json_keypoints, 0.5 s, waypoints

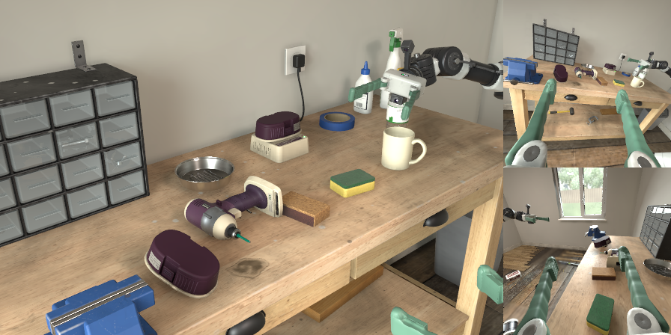R 510 -277 223, 51 86 -7, 86 -50 14, 118. L 509 426 222, 55 -83 -8, -83 -55 8, 116. Camera 670 934 623, 10 -90 -43, -99 -11 -1
{"right": {"points": [449.6, -379.6, 231.8, 451.2, -242.3, 213.6, 569.8, -310.8, 232.7]}, "left": {"points": [443.0, 525.8, 230.7, 452.4, 388.2, 227.3, 565.2, 463.6, 216.0]}}

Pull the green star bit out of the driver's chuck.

{"right": {"points": [470.8, -358.6, 260.0, 502.1, -226.4, 249.0, 597.5, -313.1, 238.6]}, "left": {"points": [471.0, 476.1, 231.1, 488.0, 342.5, 222.5, 588.7, 412.9, 212.1]}}
